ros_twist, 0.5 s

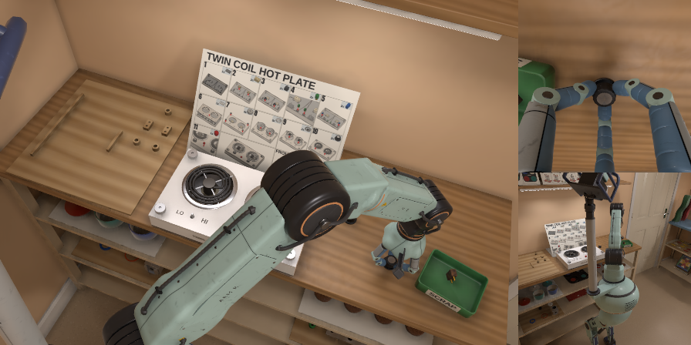R 400 -388 47, 1 -1 -100, 50 87 0, 22, tips 0 -20 146, 17 10 146, -16 9 147. Base. Camera -177 -218 1030, 57 17 -80, 35 -94 5

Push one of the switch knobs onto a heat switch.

twist: {linear: {x: -0.007, y: 0.036, z: 0.011}, angular: {x: 0.01, y: 0.01, z: 0.00}}
gripper: {position: 0.008}
thumb: {thumb_x: 0.000, thumb_y: 0.000, thumb_z: 0.000}
index: {index_x: 0.000, index_y: 0.000, index_z: 0.000}
middle: {middle_x: 0.000, middle_y: 0.000, middle_z: 0.000}
cmd_vel: {linear: {x: 0.000, y: 0.000}, angular: {z: 0.000}}
